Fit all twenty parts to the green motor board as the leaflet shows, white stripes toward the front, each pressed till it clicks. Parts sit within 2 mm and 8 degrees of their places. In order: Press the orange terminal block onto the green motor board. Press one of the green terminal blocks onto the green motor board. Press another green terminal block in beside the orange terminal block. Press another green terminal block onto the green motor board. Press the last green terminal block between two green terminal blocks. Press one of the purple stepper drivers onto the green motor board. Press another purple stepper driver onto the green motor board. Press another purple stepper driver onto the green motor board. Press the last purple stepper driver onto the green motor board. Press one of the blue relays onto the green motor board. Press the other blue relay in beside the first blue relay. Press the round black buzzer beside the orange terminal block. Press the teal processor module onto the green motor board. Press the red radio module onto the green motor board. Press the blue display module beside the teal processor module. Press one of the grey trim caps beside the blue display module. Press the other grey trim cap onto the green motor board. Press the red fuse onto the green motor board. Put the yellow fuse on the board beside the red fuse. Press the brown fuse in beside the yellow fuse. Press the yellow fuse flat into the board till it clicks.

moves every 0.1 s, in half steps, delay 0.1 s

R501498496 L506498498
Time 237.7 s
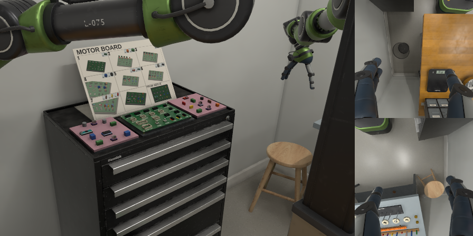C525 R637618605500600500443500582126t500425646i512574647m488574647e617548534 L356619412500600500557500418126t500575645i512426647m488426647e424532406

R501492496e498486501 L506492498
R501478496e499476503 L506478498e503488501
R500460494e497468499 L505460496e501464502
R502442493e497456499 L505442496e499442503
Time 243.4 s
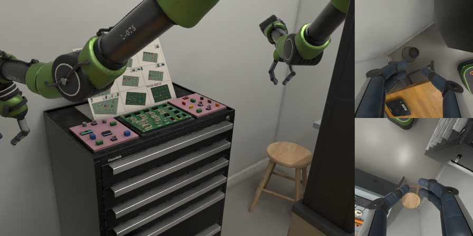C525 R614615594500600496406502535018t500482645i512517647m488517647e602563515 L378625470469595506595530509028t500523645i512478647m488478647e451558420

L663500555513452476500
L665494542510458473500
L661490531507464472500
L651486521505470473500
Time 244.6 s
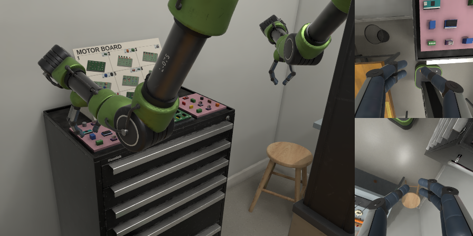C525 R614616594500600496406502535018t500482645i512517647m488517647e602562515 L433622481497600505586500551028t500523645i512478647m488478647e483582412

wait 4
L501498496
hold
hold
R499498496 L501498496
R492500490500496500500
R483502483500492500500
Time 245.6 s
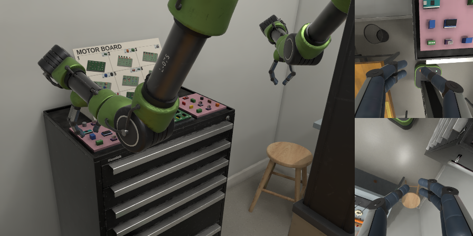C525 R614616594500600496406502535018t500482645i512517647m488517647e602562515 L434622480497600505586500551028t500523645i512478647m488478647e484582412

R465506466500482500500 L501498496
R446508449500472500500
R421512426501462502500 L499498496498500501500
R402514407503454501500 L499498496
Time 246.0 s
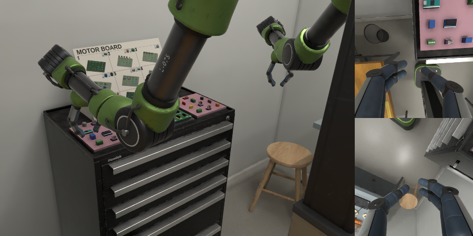C525 R608617589500600496403501525018t500482645i512517647m488517647e599570507 L434622480497600505586500551028t500523645i512478647m488478647e484582412

R389514393503448501500
R387512387500446500500
R386510385500446500500
R386510385501446502500
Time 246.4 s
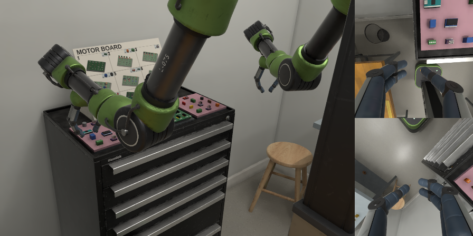C525 R591619573501600498400501498018t500482645i512517647m488517647e593581489 L433622480497600504586501551028t500523645i512478647m488478647e484582412

R385512383501446502500
R390512386501446504500
R403510396501452504500
R419508412501458504500
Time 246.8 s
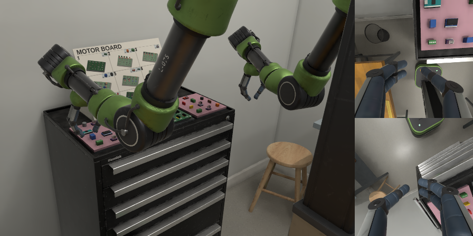C525 R572621556501600499405501469018t500482645i512517647m488517647e592587473 L433622480497600504586501551028t500523645i512478647m488478647e483582412

R439506434501470502500
R459504455501478502500
R478502474
hold
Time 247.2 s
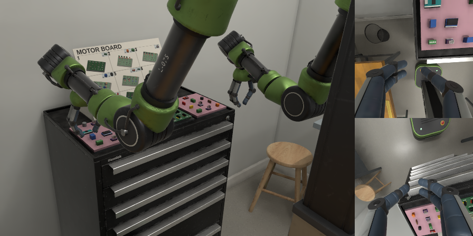C525 R563622546500600500411500454018t500482645i512517647m488517647e592589467 L433622480497600504586501551028t500523645i512478647m488478647e483582412

hold
R501498497
hold
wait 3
L504498499
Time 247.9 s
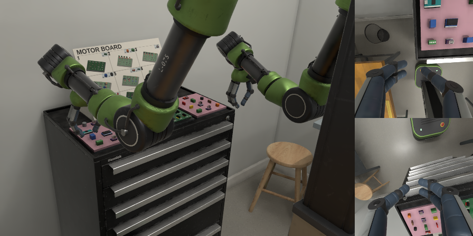C525 R562622545500600500412500452018t500482645i512517647m488517647e592589466 L433622480497600504586501551028t500523645i512478647m488478647e483582412

hold
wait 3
B504494504
B510483511
B517471518
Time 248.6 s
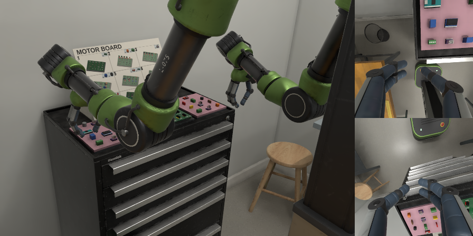C525 R561621545500600500413500451018t500482645i512517647m488517647e593589467 L433622480497600504586500552028t500523645i512478647m488478647e484582413

B523462524
B528454529
B531449533
B532447535
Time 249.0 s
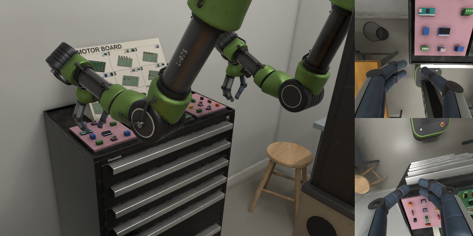C525 R558622567500600500417500444018t500482645i512517647m488517647e596589492 L437622490496600503581501559028t500523645i512478647m488478647e493582427

B532448534
B529452531
B525459527
B520467521
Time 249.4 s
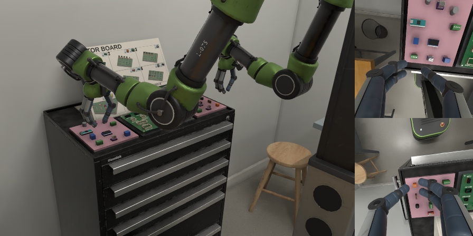C525 R552622587500600499423499436018t500482645i512517647m488517647e597589516 L438622500496600503575501566028t500523645i512478647m488478647e500582442

B513477514
B506489507
hold
hold
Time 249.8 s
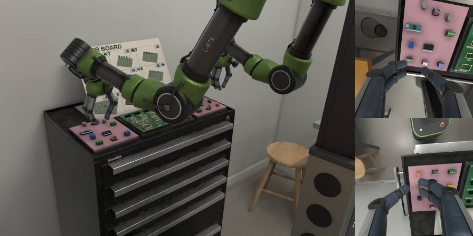C525 R550622594500600499425499434018t500482645i512517647m488517647e597589523 L439622503496600503573501568028t500523645i512478647m488478647e502582446

hold
L501500502
L503500508500500500500
hold
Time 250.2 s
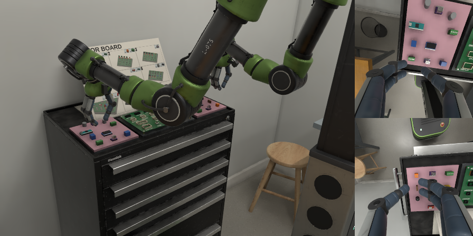C525 R549622592500600500425500434018t500482645i512517647m488517647e596589523 L438622501496600503573501568028t500523645i512478647m488478647e502582446

hold
hold
hold
L501498496
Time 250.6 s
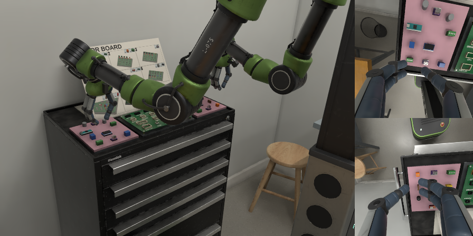C525 R550622593500600500425500434018t500482645i512517647m488517647e597589523 L439622502496600503573501568028t500523645i512478647m488478647e502582446

hold
hold
hold
R501510496 L501510496497502499500
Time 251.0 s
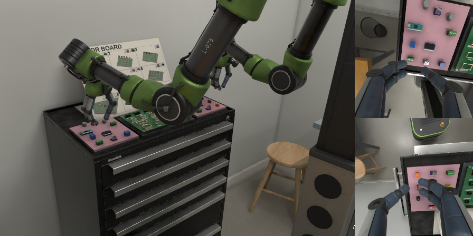C525 R549622592500600500425500434018t500482645i512517647m488517647e596589523 L438622502496600503573501568028t500523645i512478647m488478647e502582446

R497524492499502503500 L499524490496506499500
R495546487498504505500 L495546485493510498500
R493562486496504506500 L492564484492512496500
R494564487 L494566487
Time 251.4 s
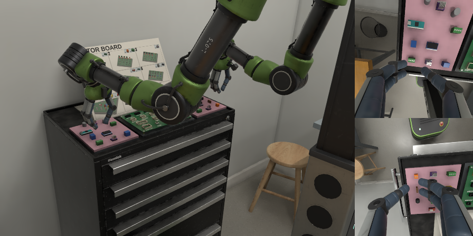C525 R549626591499600499424498435018t500482645i512517647m488517647e597589522 L438627500497600501575502566028t500523645i512478647m488478647e501582446

R497554492 L497556492496506499500
R501534496 L501534496
R503518497
L504504499500500500500
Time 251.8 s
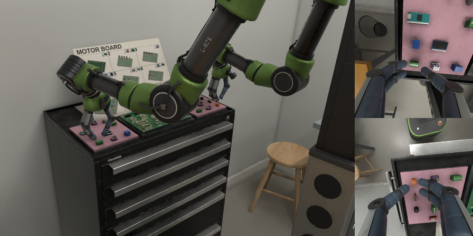C525 R548635590497600498423496436018t500482645i512517647m488517647e598589521 L437635499498600498577503563028t500523645i512478647m488478647e500581447

hold
L502500499
hold
hold
hold
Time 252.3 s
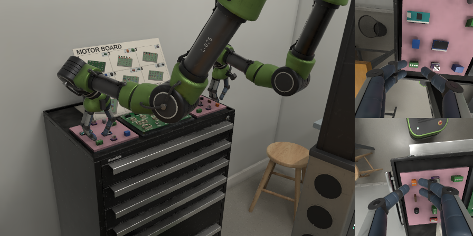C525 R548635590497600498423496436018t500482645i512517647m488517647e598590521 L437636499498600498577502563028t500523645i512478647m488478647e500581447

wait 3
R500506500500502500500
R500514500
R500522500
R500524500500502500500
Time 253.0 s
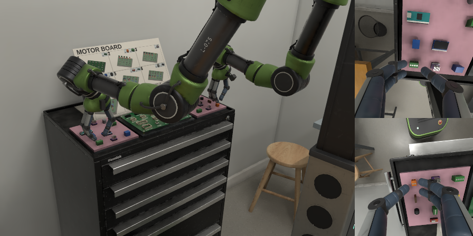C525 R548637590497600498423496436018t500482645i512517647m488517647e598589521 L437636499498600498577502563028t500523645i512478647m488478647e500581447

R502524499
R502520499t500504500i500495500m500495500
R502516499t500505500i500494500m500494500
R502510499t500505500i500494500m500494500
